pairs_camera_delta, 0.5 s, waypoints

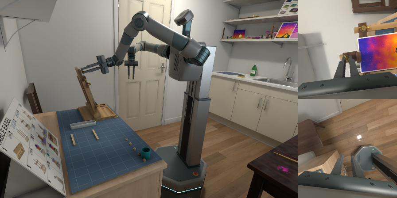R -174 -207 1613, -5 95 31, 100 4 6, 30. L -449 -195 1128, -84 38 -39, 19 88 44, 14. Base. Camera 1324, 5 -95 -31

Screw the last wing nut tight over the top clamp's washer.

R: position x=+0 y=+0 z=+0 rotation rx=+0.0 ry=+0.0 rz=-0.1 | L: position x=+0 y=-1 z=+0 rotation rx=-0.1 ry=+0.0 rz=-0.1 grip=+26 | base forward=+0 left=+0 turn_left=+0.0
